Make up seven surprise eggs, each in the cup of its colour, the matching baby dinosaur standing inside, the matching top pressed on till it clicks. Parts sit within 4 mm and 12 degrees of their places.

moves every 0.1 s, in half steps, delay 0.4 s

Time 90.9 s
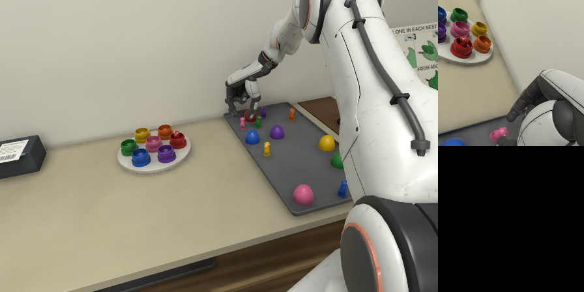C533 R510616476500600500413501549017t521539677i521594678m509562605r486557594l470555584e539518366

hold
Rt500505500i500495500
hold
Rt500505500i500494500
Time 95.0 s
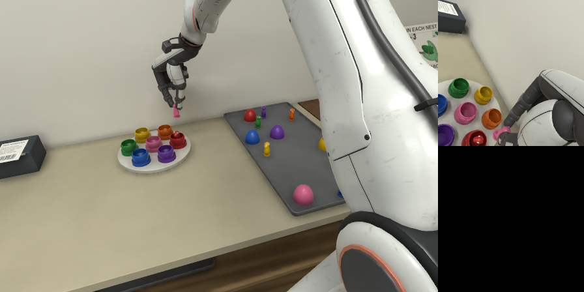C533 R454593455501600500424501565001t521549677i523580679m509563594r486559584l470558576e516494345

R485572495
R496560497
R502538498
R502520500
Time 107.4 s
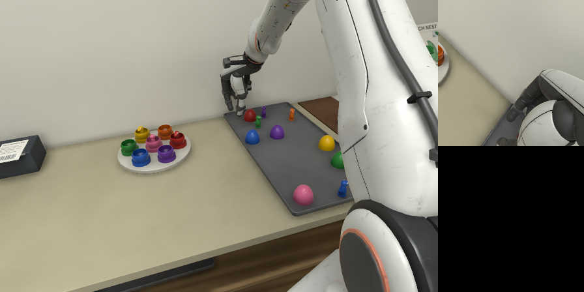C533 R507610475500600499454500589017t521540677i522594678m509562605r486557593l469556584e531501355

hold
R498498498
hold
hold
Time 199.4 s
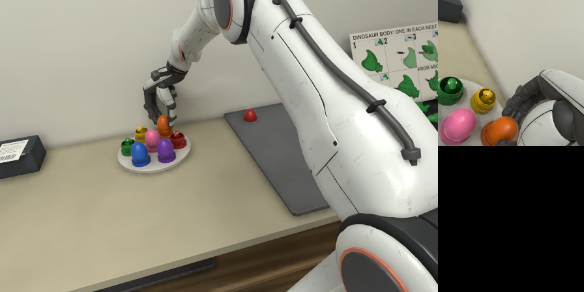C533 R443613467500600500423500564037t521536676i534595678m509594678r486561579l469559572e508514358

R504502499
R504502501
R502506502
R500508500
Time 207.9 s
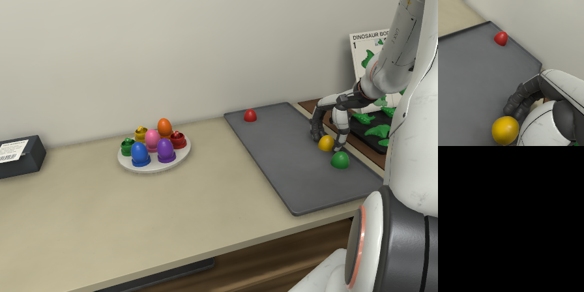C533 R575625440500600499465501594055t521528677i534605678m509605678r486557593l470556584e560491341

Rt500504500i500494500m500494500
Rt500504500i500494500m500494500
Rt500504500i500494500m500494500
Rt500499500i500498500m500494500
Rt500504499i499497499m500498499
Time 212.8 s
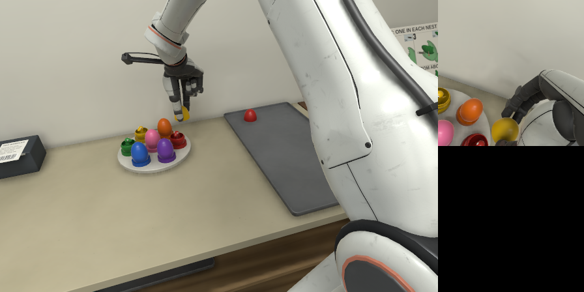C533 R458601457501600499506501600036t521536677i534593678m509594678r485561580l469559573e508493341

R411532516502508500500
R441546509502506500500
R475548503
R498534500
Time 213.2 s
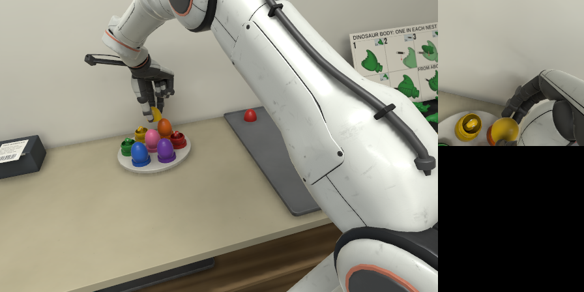C533 R434602460500600499513501599036t522536677i534593678m509594678r485561580l469559573e495506346

hold
hold
hold
R502500498
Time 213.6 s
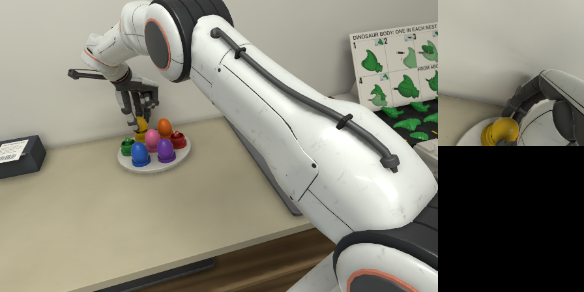C533 R424612462501600499517501599036t522536677i534593678m509594678r485561580l469559573e485523350

hold
hold
R504498499
R506498499
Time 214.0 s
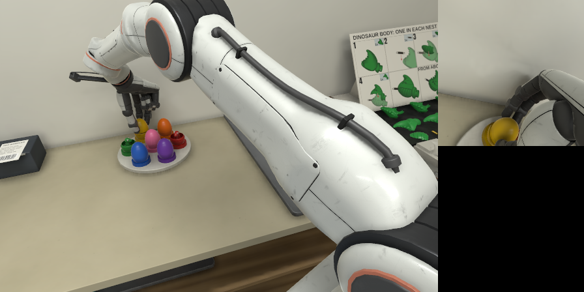C533 R424613462500600500516500599036t522536677i534593678m509594678r485561580l469559573e485522350

hold
hold
hold
R500500500
R498502500
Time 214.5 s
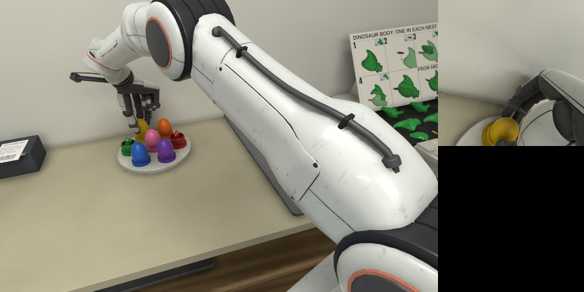C533 R424613462500600500516500599036t522536677i534593678m509594678r485561580l469559573e486522350

R498502500
R498500500
R502500498
R505500497
R504500499
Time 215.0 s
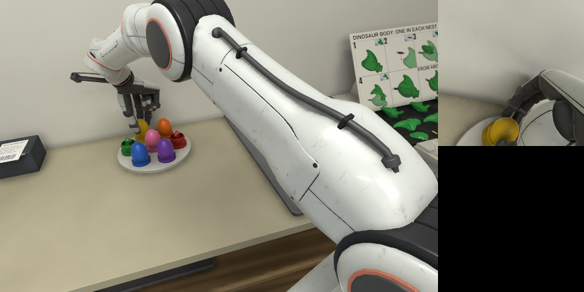C533 R424613462500600500516500599036t522536677i534593678m509594678r485561580l469559573e485523350

R504502501
R502506500
R500508498
R500510498
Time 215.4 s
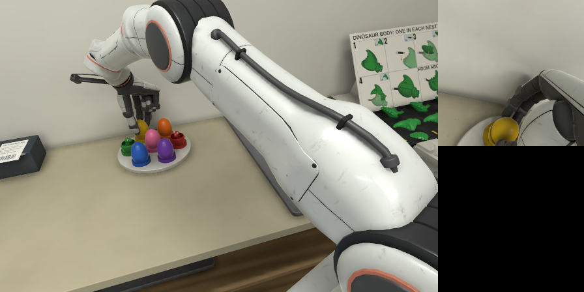C533 R424614462500600500516500599036t522536677i534593678m509594678r485561580l469559573e485523350

R502512498
R502512498
R502508498
R502496498
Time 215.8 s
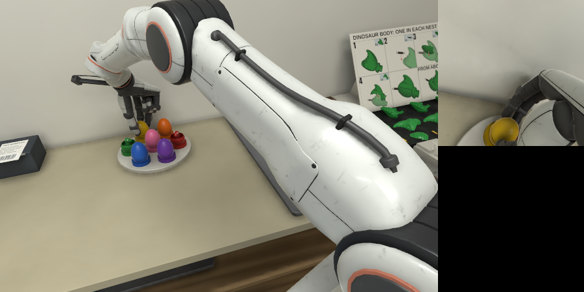C533 R424615462500600500516500599036t522536677i534593678m509594678r485561580l469559573e485524351

R502484498
R502480498
R500484498
R500492498
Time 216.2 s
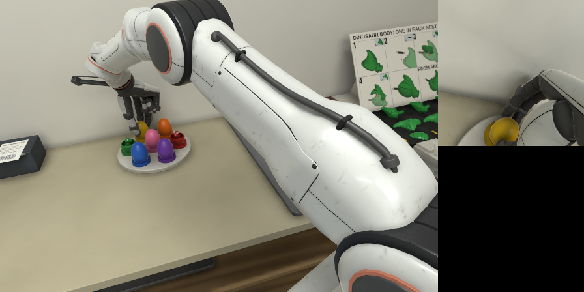C533 R424615462500600500516500599036t522535677i534593678m509593678r485561580l469559573e485524351

hold
hold
hold
hold
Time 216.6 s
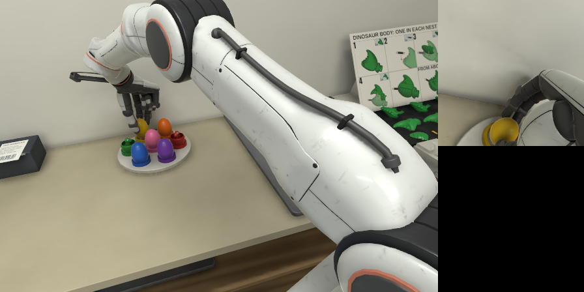C533 R424613462500600500517500599036t522535677i534593678m509594678r485561580l469559573e485523350

R502496498
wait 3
R502510498
R502520498
R502516498
hold
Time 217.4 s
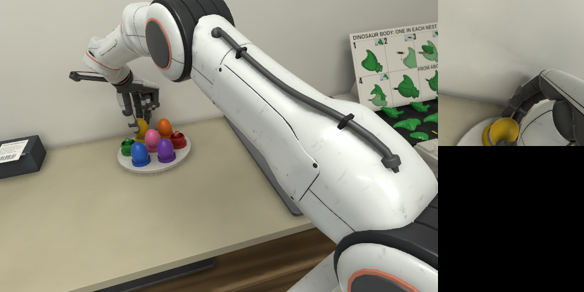C533 R424612462500600500516500599036t522535677i534593678m509594678r485561580l469559573e485522350

R502500498t501514497i499494499
hold
hold
hold
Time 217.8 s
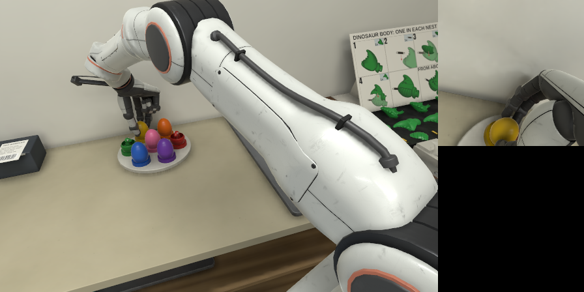C533 R424615462500600500516500599036t522535677i534593678m509594678r485561580l469559573e485524350

Rt500507499i500497499m500497499
R502498498t501500500i500500499m500499500
Rt500499500i500501500m500501500
Rt500499500i500502500m500502500
R502494498t500498500i500502501m500503500
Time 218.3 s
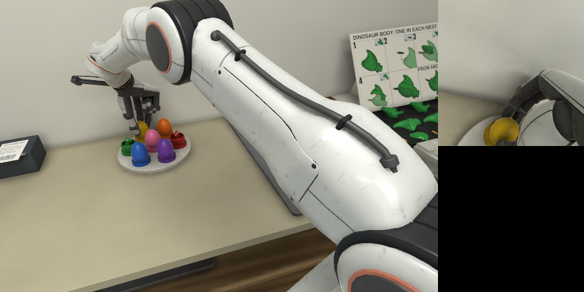C533 R424615462500600500516500599036t522536676i534593678m509594678r485561580l469559573e485524350

R502488498t500497500i500503500m500503500
R508466500500504500500t500492500i499510500m500509500r500497504l501498503
R521446498500508500500t500495500r501496505l501496505
R555442498500510500500t500498500i500506500r500498508l501498507
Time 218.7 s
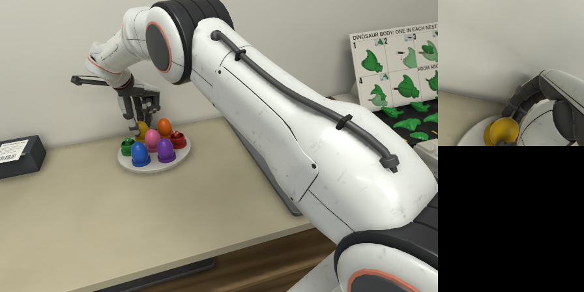C533 R424615462500600500516500599040t522534677i534595678m509595678r485561580l469559573e485524350

R588458499500514500500i500501500r500499505l500499505
R606476502500518502500r500500503l500500503
R607488504498518500500r500500503l501500502
R610494509498518498500r500500503l501500502
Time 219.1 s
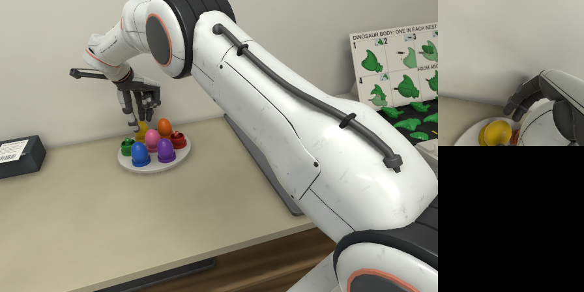C533 R426609462500600500519500598055t522527677i534604678m509604678r486558583l469557576e486520349

R608496513498516498500r500500503l501500503
R611500517498518500500r500500503
R612502523500518500500l500500502
R608502531500518498500
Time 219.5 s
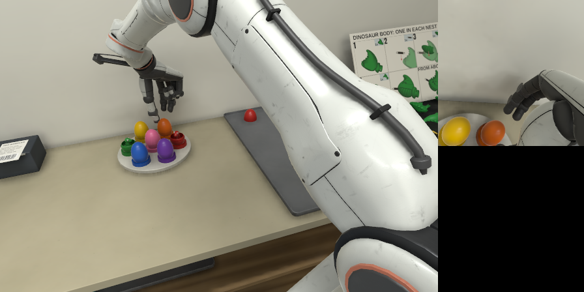C533 R447603463499600500531500595056t522528677i534605678m509605678r486557589l469556581e496507347

R603500536500518498500r500500501
R602500542500518498500
R603500546500518498500
R596500549500516498500
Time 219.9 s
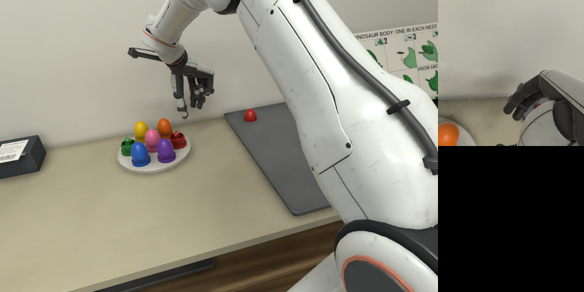C533 R470603467499600500543501590056t522528677i534605678m509605678r486557593l470556584e505502348

R596500553500518498500
R591506554500518498500
R587516553502516498500
R571536546502516498500
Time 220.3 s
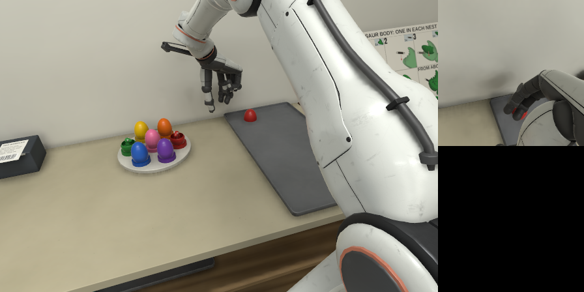C533 R492603476499600499555501583056t522528677i534605678m509605678r486557594l469556585e512505354

R547546533502514498500
R523534519502508498500
hold
R498494498
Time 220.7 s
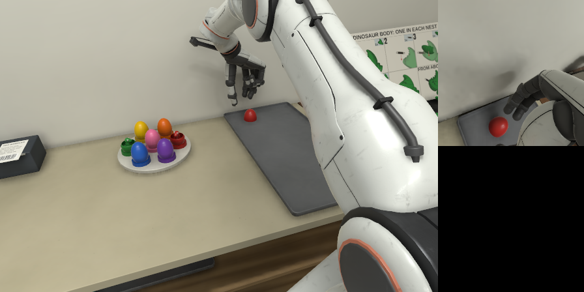C533 R513605489499600499565501576056t522528677i534605678m509605678r486557594l469556585e518516363

hold
R498502498
R499518496
R501536494
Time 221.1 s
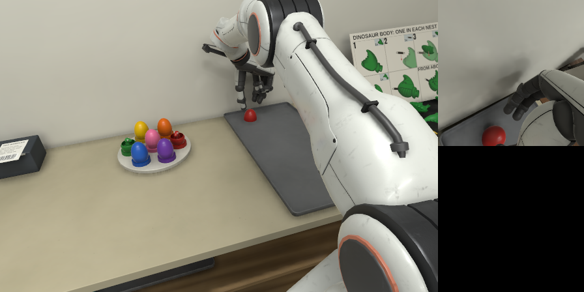C533 R519612494499600499570501571056t522528677i534605678m509605678r486557594l469556585e520526368

R501546494
R498544498
R498534498
R500520498
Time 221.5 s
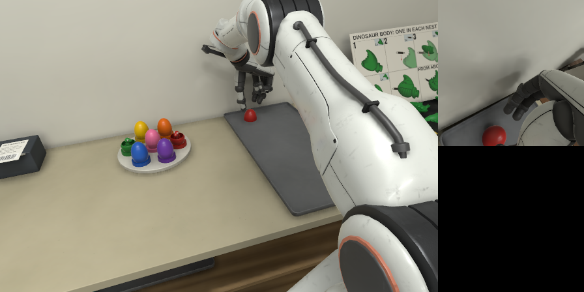C533 R519614493500600500570500571056t522528677i534605678m509605678r486557594l469556585e520526368

R501508496
hold
hold
hold
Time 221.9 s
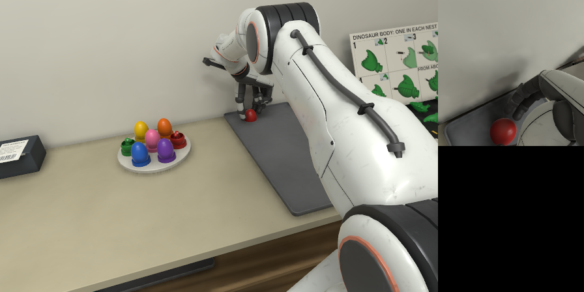C533 R519624493500600500570500571056t522528677i534605678m509605678r486557594l469556585e519530369

hold
hold
hold
R498498498
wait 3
Rt500505500i500494500m500495500
hold
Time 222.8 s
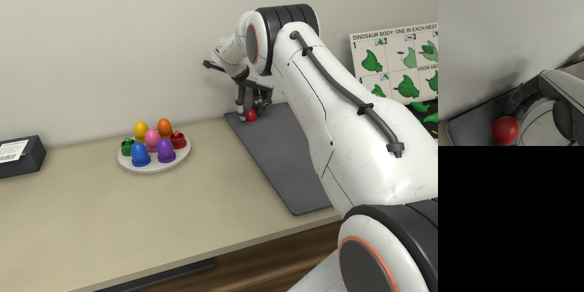C533 R519625493500600500570500571056t522528677i534605678m509605678r486557594l469556585e519530369

Rt499505500i500494500m500495500
Rt499504500i500494500m500495500
Rt500504500i500494500m500495500
Rt500504500i500494500m500495500
Rt500501500i500498500m500499500
Rt501506499i499497499m500498499r500500499l501500499
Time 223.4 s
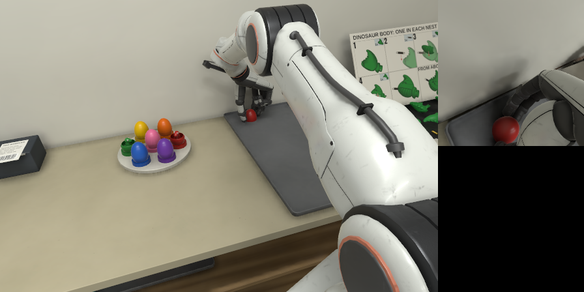C533 R519625493500600500570500571045t522533677i534599678m509600678r486557594l469556585e519530369

Rt501511497i499495498m500496498r500500496l501500496
Rt501514497i499494498m500494498
Rr500500496l501501496
Ri499492498m500494498r500500496l501501496
Rr500500496
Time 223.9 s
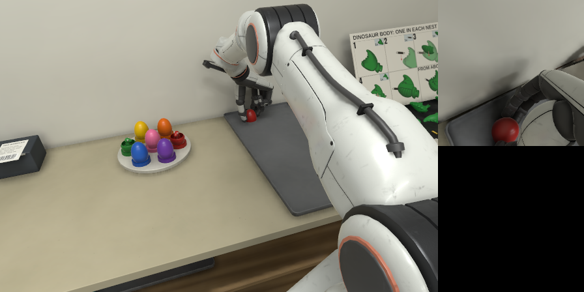C533 R519625493500600500570500571040t521534677i534594679m509596678r486557594l470556585e519530369

Rr500501496l500501497
R501492496r500501496l500501497
R501484496
R499468496500498500500t502513497r499501496l500501497
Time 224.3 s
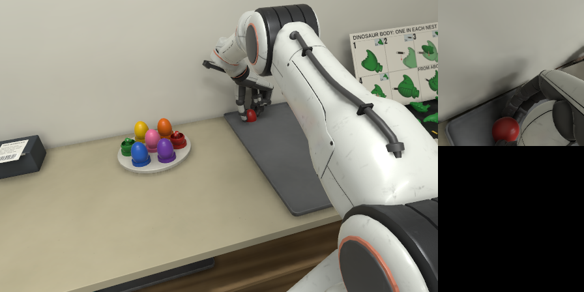C533 R519625493500600500570500571038t521536676i534594678m509595678r486557588l470556579e519530369

R495450493500492500500
R479432484500484500500
R455428471500478500500r500502499l500501499
R451444468500480500500
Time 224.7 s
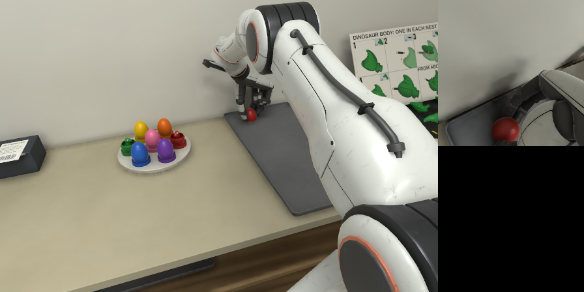C533 R519624493500600500570500571038t521536677i534594678m509595678r486558583l470558575e519529369

R475474483
R497494495r499502499
R502500498498500502500
hold
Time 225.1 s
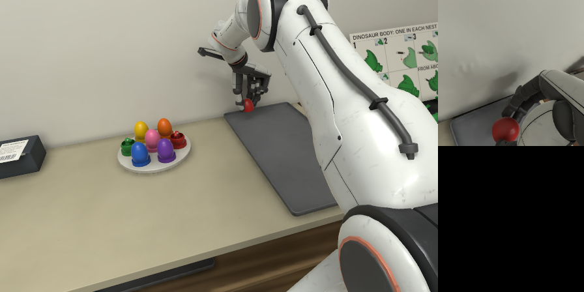C533 R514611490500600500562500578037t521536676i534594678m509595678r486559580l469559573e519517363

hold
R474492479500490500500
R445486459500480500500
R422484448500476500500
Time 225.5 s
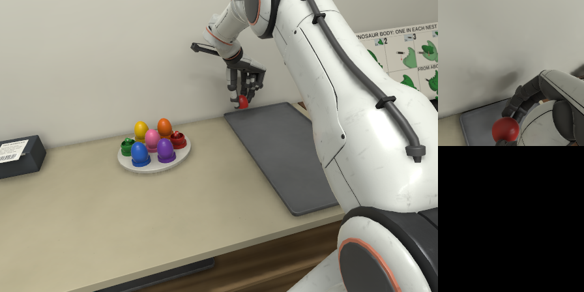C533 R511608488500600500559500581037t521536676i534594678m509595678r485561579l469560572e518513361

R415492445500474500500
R412498440500472500500
R412498436500470500500
R416498439500472502500
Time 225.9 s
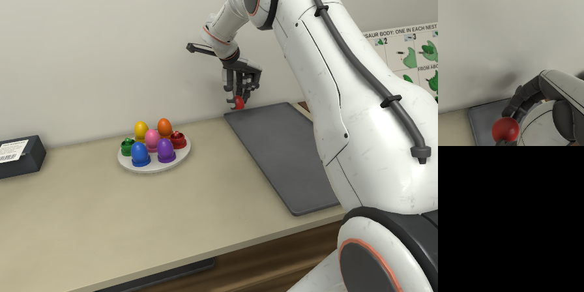C533 R505607483500600500552500585037t521536676i534594678m509595678r485561579l469560572e517509358

R412498438498472502500
R414500441498472502500
R411500442498472502500
R415504443498472502500
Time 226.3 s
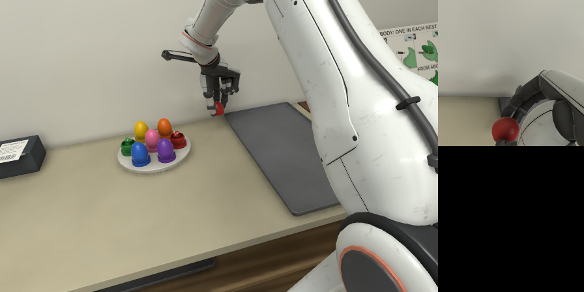C533 R486606471501600500533499594037t521536676i534594678m509595678r485561579l469560572e513499349

R422506448500474502500
R454524465500484502500
R483536484
R501528496
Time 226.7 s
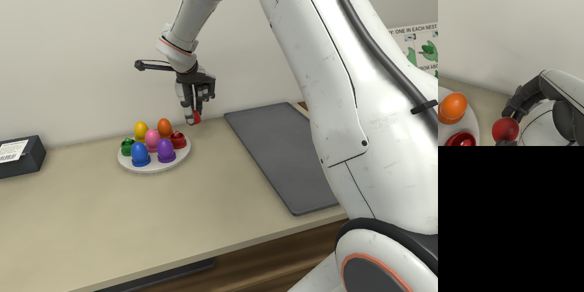C533 R467606458501600500512500599037t521536676i534594678m509595678r485561579l469560572e508494342

R502508498
R502498498500500502500
hold
hold
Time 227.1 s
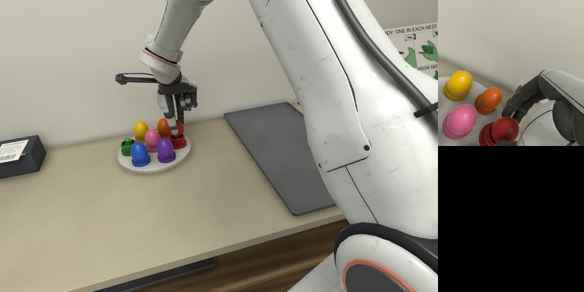C533 R456611450501600500500500600037t521536676i534594678m509595678r485561579l469560572e505494340

hold
hold
R502498500
R504498501
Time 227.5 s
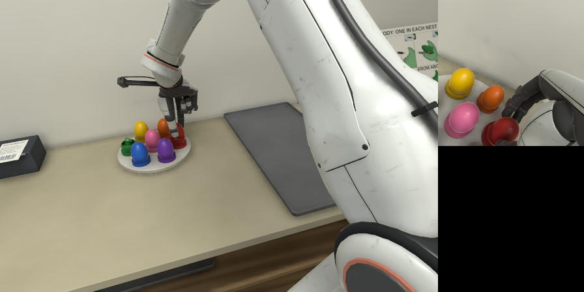C533 R456613450500600500499500600037t521536676i534594678m509595678r485561579l469560572e505494341

hold
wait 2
R498504498
R498508498
R498508498
